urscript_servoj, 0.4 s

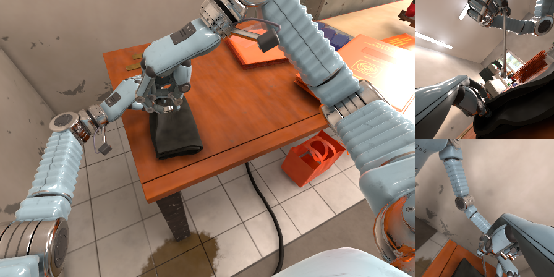R joints 51 52 -7 113 100 -88 -28, 475 -89 196, 0 0 -100, 10 100 0, 0, tips 19 74 127, 17 102 127, 6 63 81, -10 65 58, -22 62 51. L joints 57 10 -6 46 106 -62 -93, 666 -105 52, 17 -65 -74, -20 72 -67, 0, tips 16 -77 126, 24 -91 127, 6 -93 127, -11 -90 122, -28 -93 106. Torso joints 247. Camera 168 -32 476, 56 -26 -79, -43 -90 0
servoj([0.8963, 0.9008, -0.1270, 1.9765, 1.7384, -1.5419, -0.4834]) # right
rq_move(255) # right
set_thumb([0.019, 0.074, 0.127]) # right
set_index([0.017, 0.102, 0.127]) # right
set_middle([0.006, 0.063, 0.081]) # right
set_ring([-0.010, 0.065, 0.058]) # right
set_little([-0.022, 0.062, 0.051]) # right
servoj([0.9899, 0.1658, -0.1009, 0.8055, 1.8583, -1.0816, -1.6212]) # left
rq_move(255) # left
set_thumb([0.016, -0.077, 0.126]) # left
set_index([0.024, -0.091, 0.127]) # left
set_middle([0.006, -0.093, 0.127]) # left
set_ring([-0.011, -0.090, 0.122]) # left
set_little([-0.028, -0.093, 0.106]) # left
set_torso([0.247])

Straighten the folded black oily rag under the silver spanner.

servoj([0.8716, 0.8923, -0.1354, 1.9773, 1.7197, -1.5286, -0.5049]) # right
set_thumb([0.019, 0.094, 0.118]) # right
set_index([0.022, 0.077, 0.119]) # right
set_middle([0.007, 0.063, 0.076]) # right
set_ring([-0.010, 0.065, 0.057]) # right
set_little([-0.021, 0.062, 0.051]) # right
servoj([0.9997, 0.1632, -0.0981, 0.7845, 1.8606, -1.0842, -1.6325]) # left
set_thumb([0.018, -0.096, 0.118]) # left
set_index([0.022, -0.081, 0.123]) # left
set_middle([0.006, -0.088, 0.125]) # left
set_ring([-0.011, -0.091, 0.123]) # left
set_little([-0.028, -0.094, 0.106]) # left
